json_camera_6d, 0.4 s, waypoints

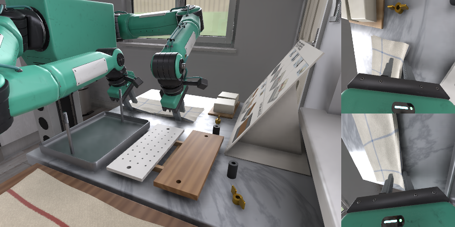R -148 -36 804, 20 62 76, -37 77 -53, 28. L 32 0 729, 20 62 76, -37 77 -52, 28. Base. Camera 1089, 1 -92 -39
{"right": {"position": [-0.148, -0.036, 0.804], "rotation": [0.908, 0.177, -0.379, -0.369, 0.765, -0.527], "gripper": 0.028}, "left": {"position": [0.032, 0.000, 0.729], "rotation": [0.907, 0.179, -0.380, -0.371, 0.766, -0.525], "gripper": 0.028}, "base": [0.000, 0.000, 0.000]}

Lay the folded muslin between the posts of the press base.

{"right": {"position": [-0.152, -0.051, 0.785], "rotation": [0.901, 0.187, -0.392, -0.386, 0.758, -0.525], "gripper": 0.028}, "left": {"position": [0.030, -0.019, 0.709], "rotation": [0.900, 0.186, -0.395, -0.389, 0.752, -0.532], "gripper": 0.028}, "base": [0.000, 0.000, 0.000]}
